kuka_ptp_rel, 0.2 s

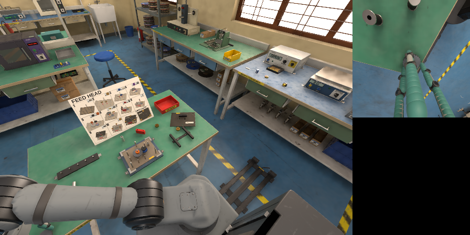R joints -59 -3 54 78 -15 56 72, 355 530 16, 0 0 -100, -42 -91 0, 52. Torso joints 727. Base. Camera 5 122 762, 56 -40 -72, -58 -81 0

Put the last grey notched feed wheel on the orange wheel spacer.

PTP_REL {A1 0.51, A2 -0.02, A3 -2.68, A4 2.04, A5 -0.20, A6 0.72, A7 -0.71}
GRIP(44.1)
